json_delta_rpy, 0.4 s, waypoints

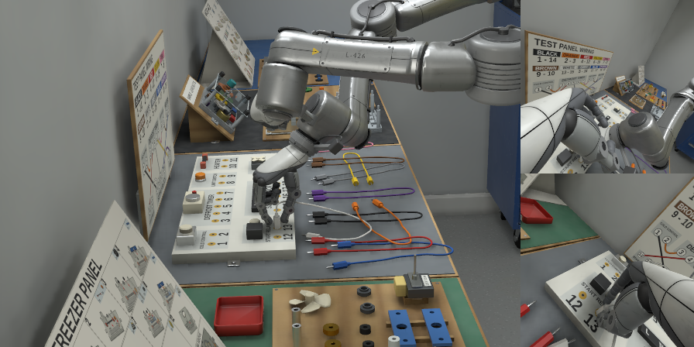R 693 208 45, 3 2 -100, 97 26 3, 6, tips 16 34 134, 17 66 135, 7 47 77, -11 43 69. L 642 269 270, -52 -63 -58, -77 63 0, 13, tips 16 -30 122, 18 -71 124, 6 -47 80, -11 -43 71. Base. Camera 664 1831 734, 3 -94 -34, -100 -2 -5

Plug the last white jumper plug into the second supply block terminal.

{"right": {"position": {"x": -5.1, "y": 16.5, "z": 20.3}, "rotation": {"roll": 0.0, "pitch": -0.1, "yaw": 0.0}, "grip": 0.11, "thumb": {"thumb_x": -0.3, "thumb_y": -3.4, "thumb_z": -0.1}, "index": {"index_x": -0.6, "index_y": 3.9, "index_z": 0.2}, "middle": {"middle_x": -1.0, "middle_y": 0.4, "middle_z": 2.9}, "ring": {"ring_x": 0.0, "ring_y": 0.2, "ring_z": 1.6}}, "left": {"position": {"x": -0.8, "y": -0.4, "z": 0.4}, "thumb": {"thumb_x": 0.1, "thumb_y": 0.1, "thumb_z": 0.0}, "index": {"index_x": -0.1, "index_y": 0.6, "index_z": -0.1}, "middle": {"middle_x": -0.2, "middle_y": -0.2, "middle_z": -0.5}, "ring": {"ring_x": 0.0, "ring_y": 0.0, "ring_z": 0.1}}, "base": {"forward": -0.1, "left": 0.0, "turn_left": 0.0}}
